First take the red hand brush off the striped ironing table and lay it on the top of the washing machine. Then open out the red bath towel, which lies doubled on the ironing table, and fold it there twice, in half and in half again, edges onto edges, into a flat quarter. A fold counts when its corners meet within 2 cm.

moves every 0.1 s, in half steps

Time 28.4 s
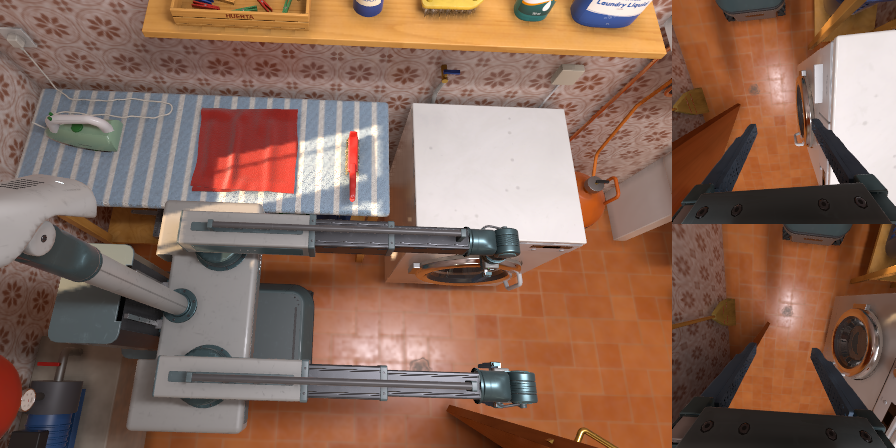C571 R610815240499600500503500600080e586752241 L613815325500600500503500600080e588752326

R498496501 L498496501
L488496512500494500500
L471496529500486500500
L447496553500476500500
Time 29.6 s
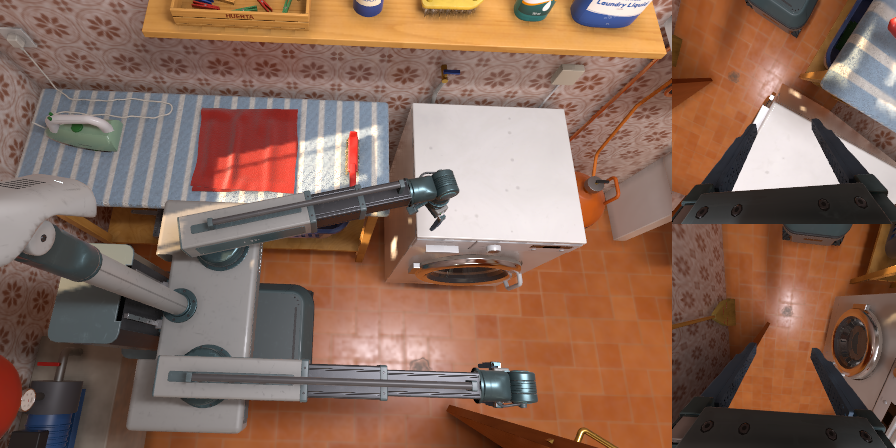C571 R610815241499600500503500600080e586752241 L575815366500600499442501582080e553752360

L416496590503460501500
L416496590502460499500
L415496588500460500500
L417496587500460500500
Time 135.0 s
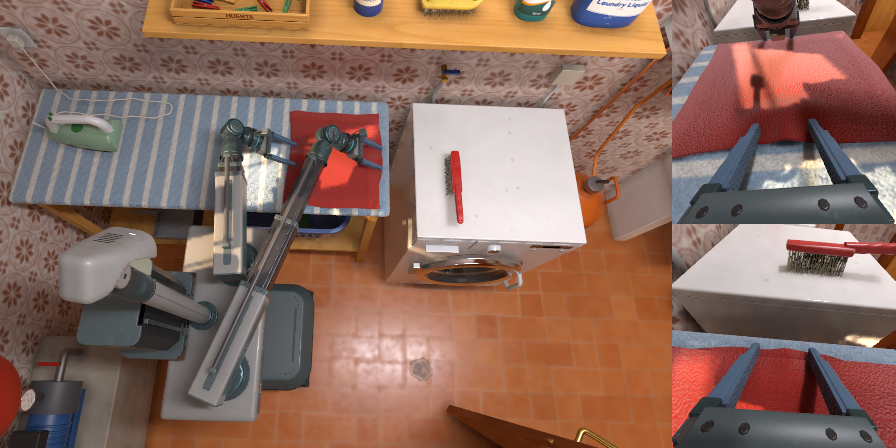C571 R550847434579561498497500400064e492809412 L471847436580559497497499400065e422809414

R500500500500500500490 L500500500500500500490
R499500498504502500490 L500500500504502500490
R501502497501500502490 L500502500501500502490
R501502497496498502490 L502502499496498502490
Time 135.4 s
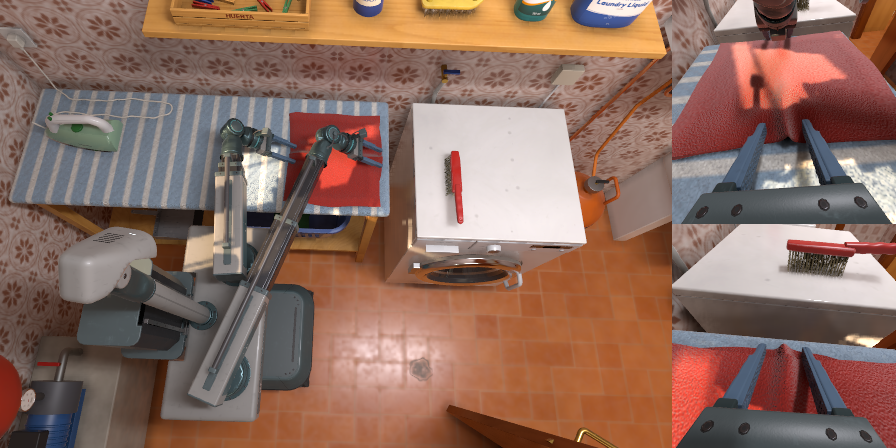C571 R550847434579561498497500400046e492809412 L471847437580560497497499400047e422809414

R502500499498500501490 L502500499500500500490
R500500500504502500490 L499500498504502500490
R502500499503500501490 L499500498501500502490
R501500497496498502490 L500500500496496502490
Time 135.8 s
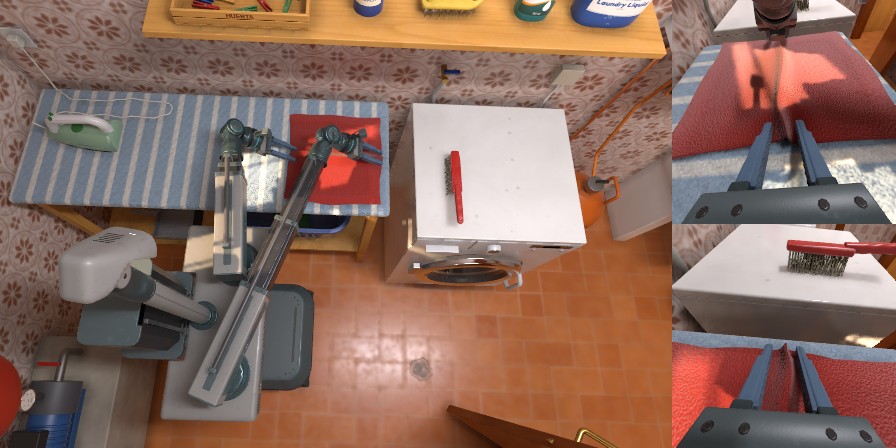C571 R550847434580561498497501400033e492809412 L471846436580559497497500400034e422809414

R501502497498500501490 L500500500501500502490
R500500500503502501490 L502500499504504500490
R500500500501500502490 L501500497501500502490
R500500500496498502491 L502502499496496502490
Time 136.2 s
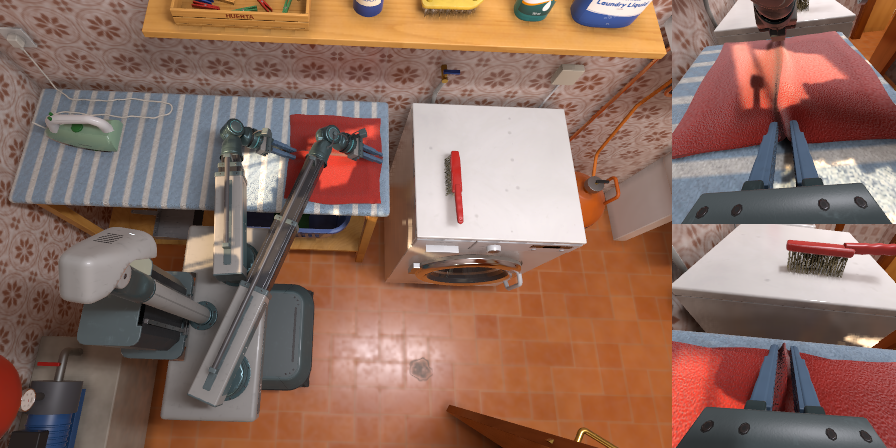C571 R550847434580560498497500400012e492809412 L471847436581559497497500400013e422809414

R500500500499498503492 L500500500498498501492
R500500500503500501494 L500500500501502502494
R500500500503502501494 L500500500503502501494
R500500500501502502494 L502500499501500502495
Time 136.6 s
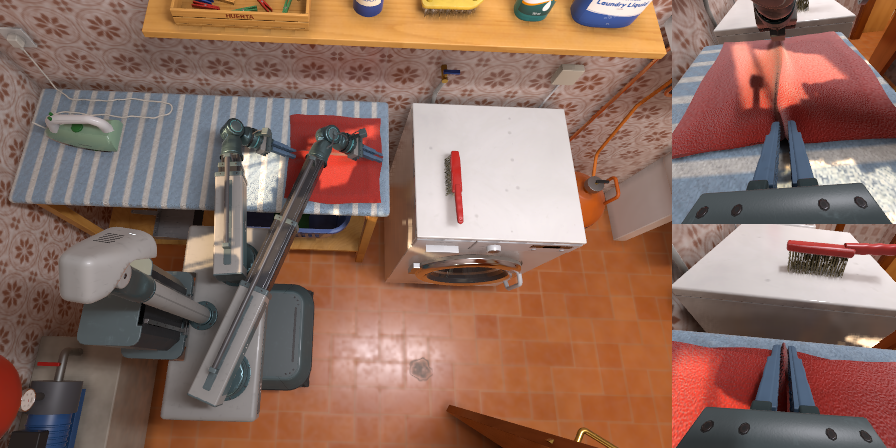C571 R550847434580560498497500400010e492809412 L471847437581559497496500400011e422809414

R500500500501500502495 L502500499501498502495
R499500498501500502495 L500500500501500502495
R501500497501500502495
hold
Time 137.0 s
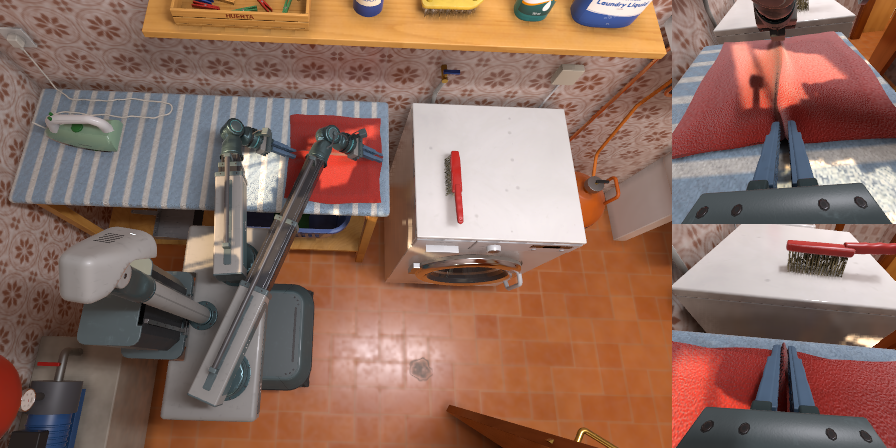C571 R550847434580560498497501400010e492809412 L471847437580559497496500400011e422809414

hold
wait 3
R500496500 L500496500
R500482500e503482501 L500482500e502482499
R501464497e501466502 L502464499e502466499
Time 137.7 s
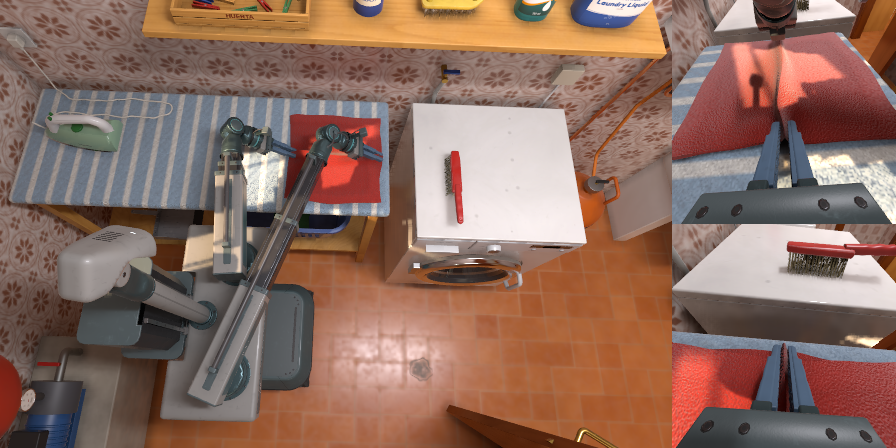C571 R550845434579561498497501400009e492808412 L471845437580560497496500400011e422808414

R501448497e500456500 L501448497e499456498
R499444498e498454501 L499444498e497454499
R499450498e499454503 L499450498e500454500
R499462498e501464502 L499462498e500464500
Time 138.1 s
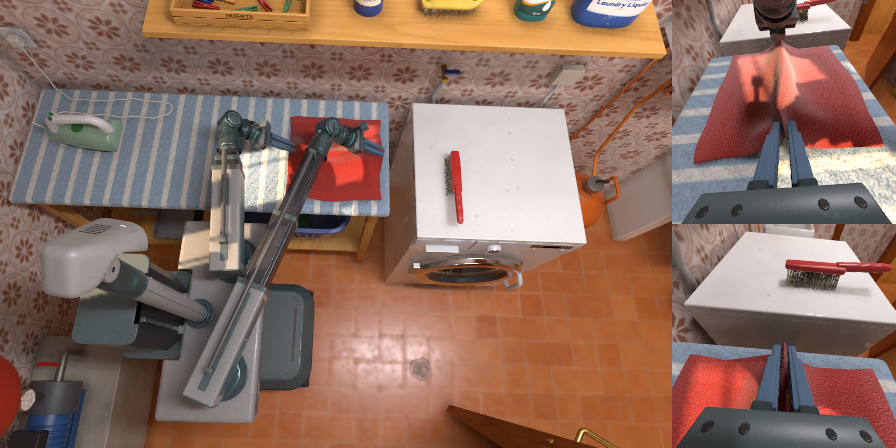C571 R550835434579561498497501400009e492798412 L472835437580560497496500400011e422798414

L499482498500498500500
hold
hold
hold
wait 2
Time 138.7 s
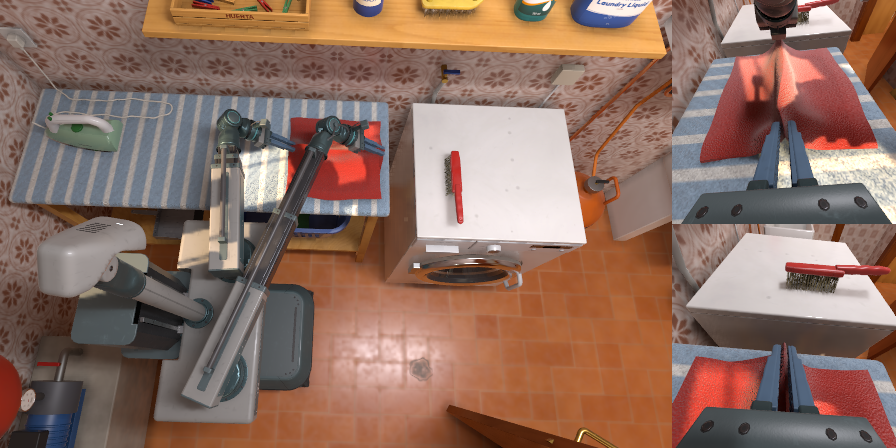C571 R550835434579561498497501400009e492796412 L471834437580560497497500400011e422796414

R501486497499490494500 L501484497501500493500
R501472497502482486500 L501468497500500485500
R501450497504472476500 L501448497499500474500
R500434500506464466500 L502434499500500467500
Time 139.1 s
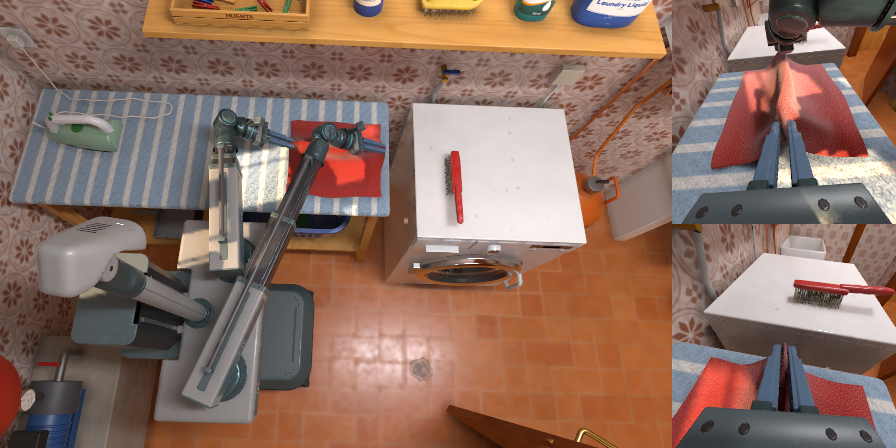C571 R551828434585551511512502401009e489796405 L472827437587549497497499400011e420796414

R501418502506464460500 L502422499500500462500
R503410505508468456500 L502416504499498461500
R501402517512472455500 L500406515499498456500
R501400530513476457500 L501402530499500456500
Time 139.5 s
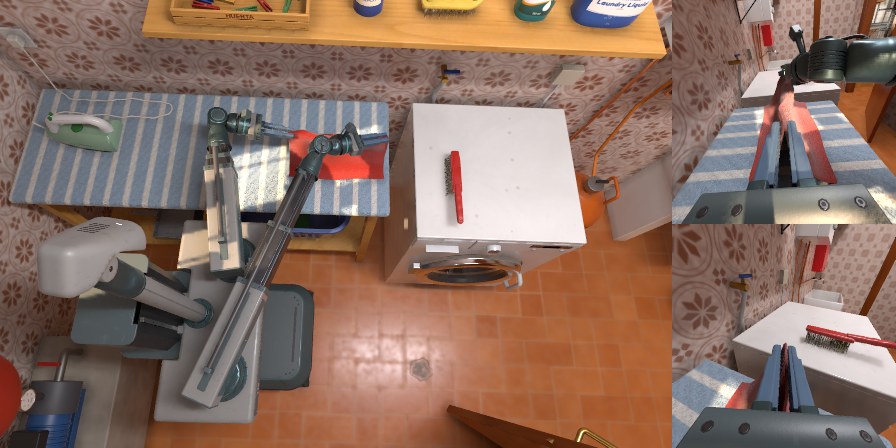C571 R551813436591526531532501405009e485796393 L472812438597525497497500400011e415796415

R500420557513476465500 L500420557499500465500
R503446582510478478500 L500446581500500476500
R505468597505478487500 L501470597500498487500
R505482597503480492500 L500484599
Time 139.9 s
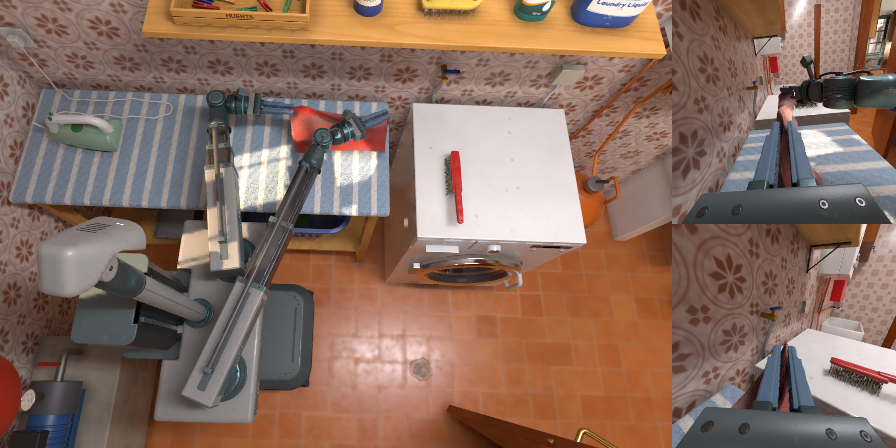C571 R551801454587507548548500412009e487796399 L473800456600506497497500400010e413796431

R505490586501484497500 L501492588
R505494573502488499500 L501496574
R504496556500490500500 L499498555
R504496538500492500500 L498498538
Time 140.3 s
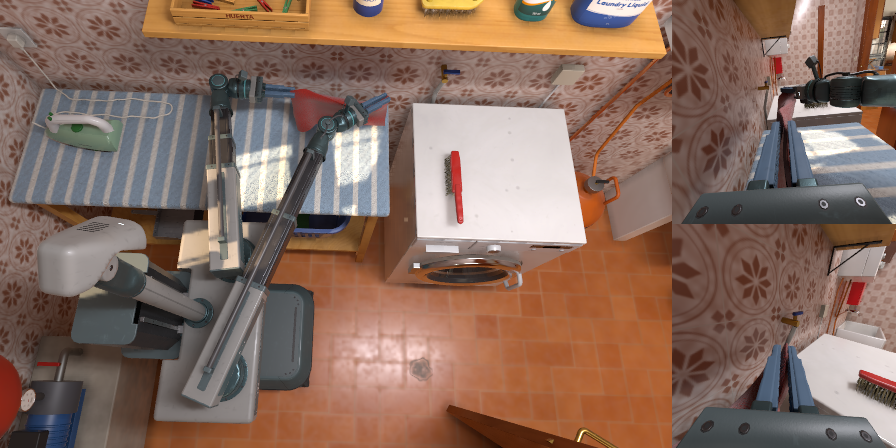C571 R552801469583507555556500417009e490796410 L473800471600506497497500400010e413796447

R504494518 L498498519
R504494505 L498498505
hold
hold
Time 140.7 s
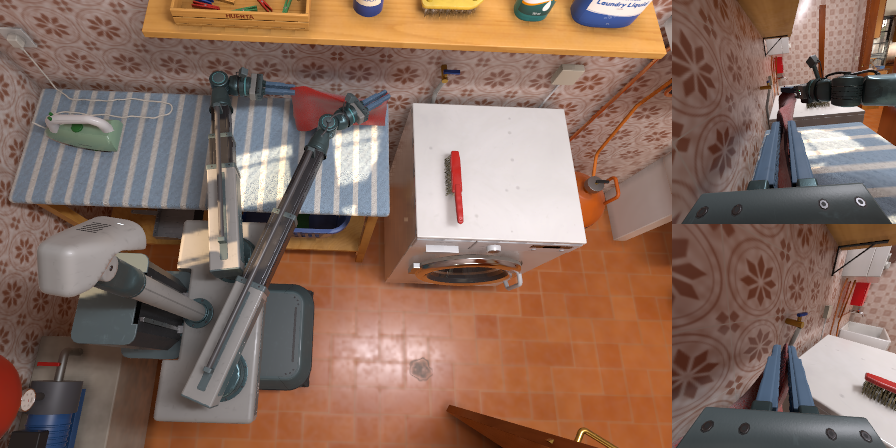C571 R552801471582507556557500418009e491796412 L474800473600506497497500400010e413796450

hold
hold
hold
hold
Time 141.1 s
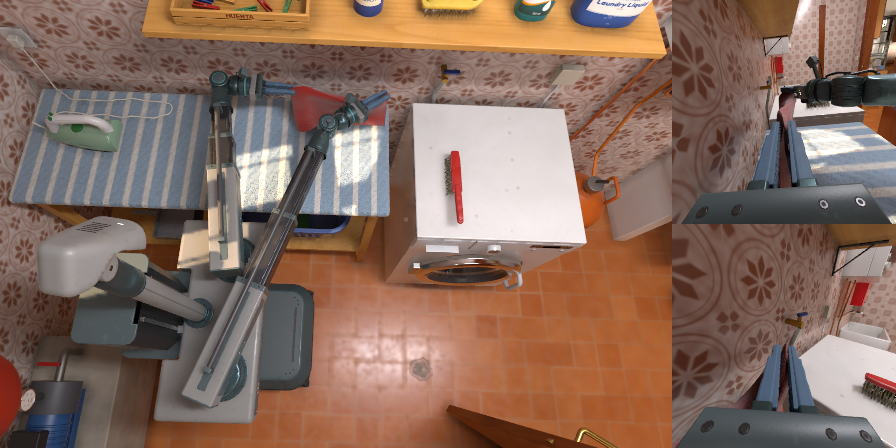C571 R552801471582507556557500418009e491796412 L474800473600506497497500400010e413796450

hold
hold
hold
hold
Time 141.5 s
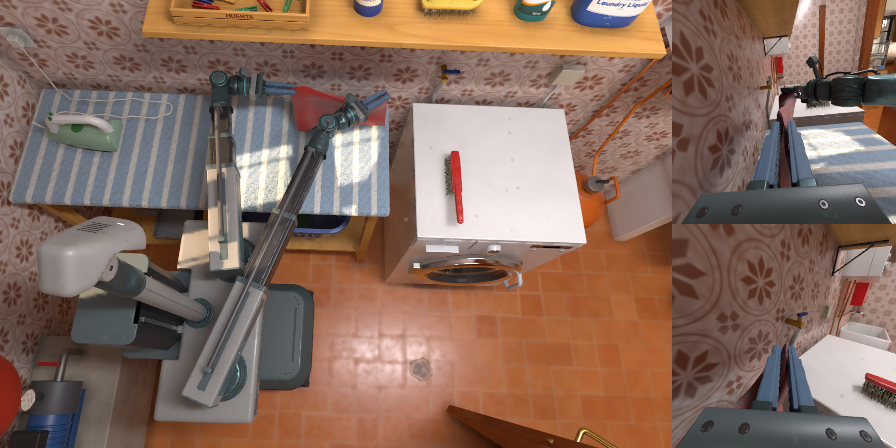C571 R552801471582507556557500418009e491796412 L474800473600506497497500400010e413796450

hold
hold
hold
hold
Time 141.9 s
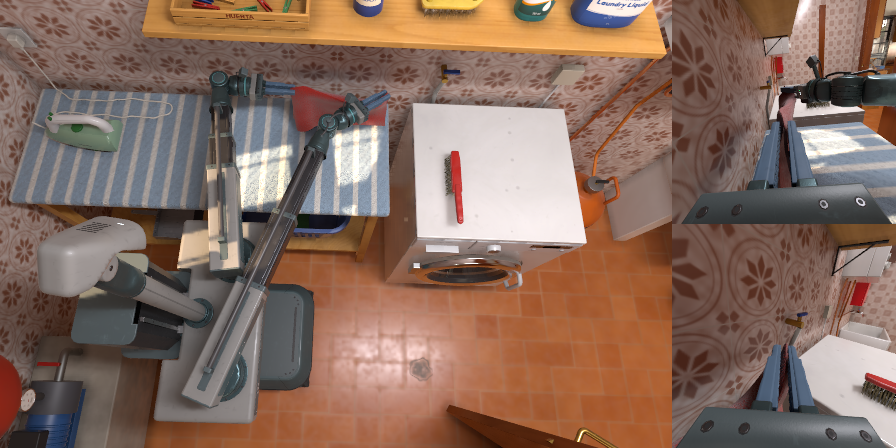C571 R552801471582507556557500418009e491796412 L474800473600506497497500400010e413796450

hold
hold
hold
hold
